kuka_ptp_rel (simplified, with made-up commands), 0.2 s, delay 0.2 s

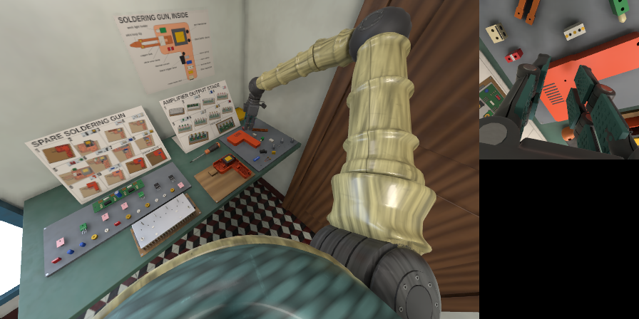R joints 128 42 21 86 -43 -52 -59, 820 -442 892, 5 16 -99, -93 37 2, 32. Torso joints 606. Base. Head -27 47. Camera 122 -37 1454, 61 -30 -73, -45 -89 0

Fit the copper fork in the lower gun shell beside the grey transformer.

PTP_REL {A1 -2.78, A2 0.12, A3 0.61, A4 -3.29, A5 1.50, A6 0.48, A7 -0.17}
